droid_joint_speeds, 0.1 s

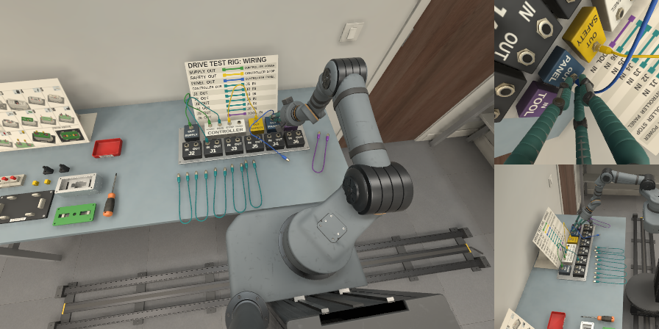R joints 60 -57 74 94 -28 -35 50, 684 -72 71, 59 28 -76, -3 95 32, 17. Torso joints 892. Base. Head -8 62. Camera 3 160 907, 46 -7 -88, -14 -99 0

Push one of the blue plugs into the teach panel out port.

[-0.03, 0.03, -0.06, 0.01, -0.06, 0.04, 0.04, 1.00, 0.001, 0.000, 0.000, 0.00, 0.00, 0.00]
